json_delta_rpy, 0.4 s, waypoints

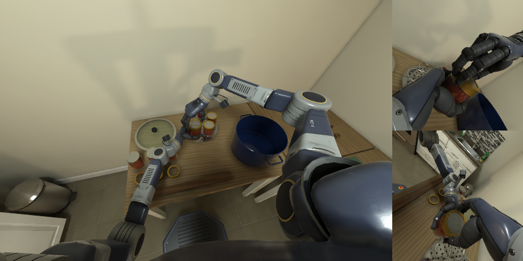R 522 -109 248, 0 0 -100, -16 99 0, 62, tips 10 9 124, 26 86 126, 6 86 125, -10 43 56, -22 42 51. L 518 -133 195, -3 -100 -7, -100 3 0, 44, tips 15 -17 123, 21 -78 125, 4 -74 125, -12 -77 121, -27 -94 107. Base. Camera 108 -18 743, 60 -14 -79, -23 -97 0

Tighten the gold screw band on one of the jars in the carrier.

{"right": {"position": {"x": -1.5, "y": -1.4, "z": 1.2}, "rotation": {"roll": -0.3, "pitch": 0.0, "yaw": -1.6}, "grip": 0.49, "thumb": {"thumb_x": 17.2, "thumb_y": 36.1, "thumb_z": -7.6}, "index": {"index_x": -5.6, "index_y": -20.2, "index_z": -2.0}, "middle": {"middle_x": -1.4, "middle_y": -17.0, "middle_z": -3.2}, "ring": {"ring_x": -0.4, "ring_y": -0.4, "ring_z": -0.5}, "little": {"little_x": 0.7, "little_y": -0.9, "little_z": 0.7}}, "left": {"position": {"x": 2.7, "y": 3.1, "z": 0.4}, "rotation": {"roll": -0.1, "pitch": 0.4, "yaw": 1.9}, "grip": 0.52, "thumb": {"thumb_x": 0.6, "thumb_y": 3.4, "thumb_z": 0.2}, "index": {"index_x": 0.0, "index_y": -4.0, "index_z": 0.1}, "middle": {"middle_x": 0.0, "middle_y": -3.9, "middle_z": 0.4}, "ring": {"ring_x": 0.0, "ring_y": -3.8, "ring_z": 0.3}, "little": {"little_x": -0.4, "little_y": -3.9, "little_z": -1.7}}, "base": {"forward": 0.6, "left": -0.3, "turn_left": 0.0}}
